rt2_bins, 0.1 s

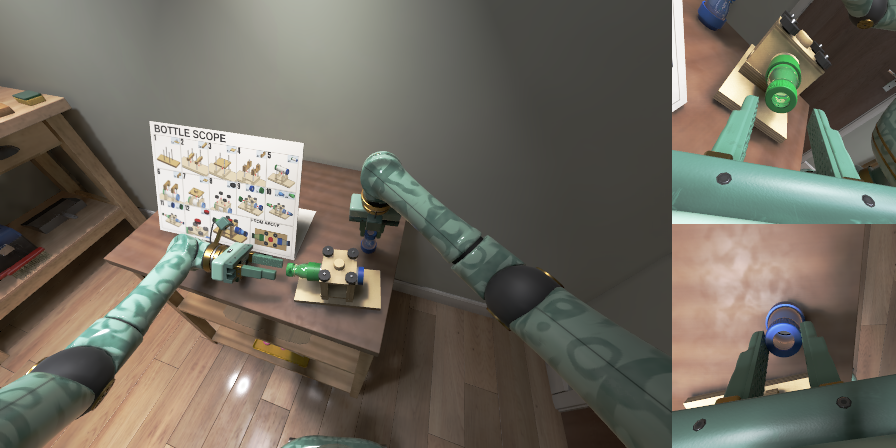R 584 -62 836, 16 -1 -99, -9 -100 -1, 30. L 469 164 827, -10 -99 -9, -87 4 50, 46. Base. Head 3 48. Camera 160 4 1333, 67 4 -74, 5 -100 0

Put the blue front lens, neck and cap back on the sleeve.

0 128 128 127 128 128 128 198 128 128 128 128 128 128 149 128 128 128 128 128
